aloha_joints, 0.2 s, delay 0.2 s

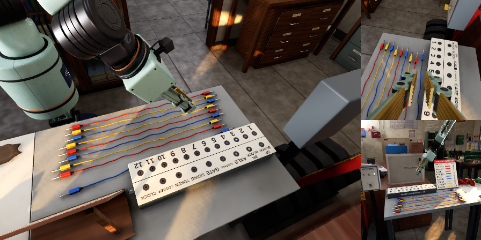R joints 64 34 108 60 39 -114, 551 -635 264, 59 3 -81, 4 -100 -1, 19. Torso joints 155. Base. Camera 361 -997 700, 27 56 -79, 93 -38 5
[1.110, 0.586, 1.892, 1.049, 0.678, -1.995, 0.11, 0.155, 0.000, 0.000, 0.000]

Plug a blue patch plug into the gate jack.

[1.052, 0.690, 1.862, 1.437, 0.734, -2.305, 0.11, 0.155, 0.000, 0.000, 0.000]
